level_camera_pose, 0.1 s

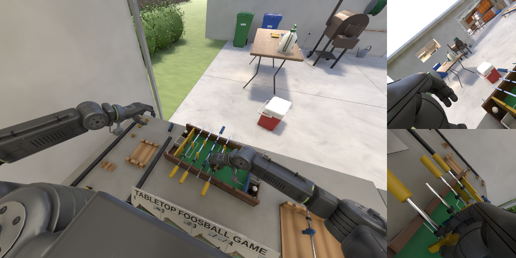R 110 606 284, 5 100 7, -88 1 47, 13, tips 13 26 105, 21 52 106, 5 52 106, -9 36 47, -18 35 43. L -194 390 405, 27 91 30, -61 41 -68, 35, tips 13 -16 104, 20 -63 106, 5 -63 105, -8 -33 56, -18 -33 50. Base. Camera 681, 0 75 66, 100 0 0
R528652321505600507412501547013t500500500i500500500m500500500r500500500l500500500 L452598351527591530439541432035t500500500i500500500m500500500r500500500l500500500 B500500500

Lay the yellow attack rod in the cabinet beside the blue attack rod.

R528649321504600506412500547020t500494500i499505500m500505499r500499501l500500501 L451598351527591530439541432035t500499500
